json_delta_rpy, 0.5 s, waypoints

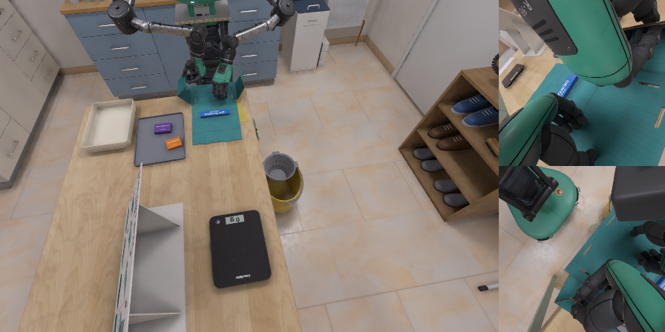R 406 -102 964, -1 -81 -59, 0 59 -81, 0, tips 16 34 123, 20 46 124, 5 47 124, -12 47 121, -27 48 109. L 461 44 898, 1 -1 -100, -86 51 -1, 38, tips 15 -19 124, 21 -73 125, 4 -73 125, -12 -73 121, -28 -75 110. Base. Camera 1391 65 1657, -55 6 -83, 14 99 -2

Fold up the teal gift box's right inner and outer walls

{"right": {"position": {"x": 1.2, "y": -2.9, "z": -2.8}, "rotation": {"roll": 0.0, "pitch": -0.3, "yaw": 0.1}, "thumb": {"thumb_x": 1.8, "thumb_y": 22.4, "thumb_z": -9.0}, "index": {"index_x": -1.0, "index_y": -10.7, "index_z": -5.4}, "middle": {"middle_x": -0.9, "middle_y": -6.0, "middle_z": -3.5}, "ring": {"ring_x": 0.5, "ring_y": -2.0, "ring_z": -1.2}, "little": {"little_x": 0.2, "little_y": 0.3, "little_z": 0.4}}, "left": {"position": {"x": -1.2, "y": 1.8, "z": -6.2}, "rotation": {"roll": 0.5, "pitch": 0.7, "yaw": 0.0}, "grip": 0.39, "thumb": {"thumb_x": 0.0, "thumb_y": -2.1, "thumb_z": 0.0}, "index": {"index_x": 0.0, "index_y": -0.8, "index_z": 0.1}, "middle": {"middle_x": 0.0, "middle_y": -0.4, "middle_z": 0.0}, "ring": {"ring_x": 0.7, "ring_y": 0.5, "ring_z": 0.0}, "little": {"little_x": 0.0, "little_y": -0.2, "little_z": 0.0}}}
